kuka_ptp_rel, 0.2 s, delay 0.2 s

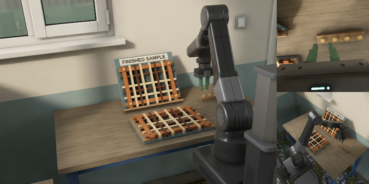R joints 10 42 76 0 62 -10, 586 -161 881, -1 0 -100, 0 -100 0, 28. Torso joints 389. Base. Camera -788 621 1481, 90 -25 -36, -29 -95 -6

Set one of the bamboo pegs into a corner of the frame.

PTP_REL {A1 0.05, A2 0.26, A3 0.26, A4 0.00, A5 -0.51, A6 -0.05}
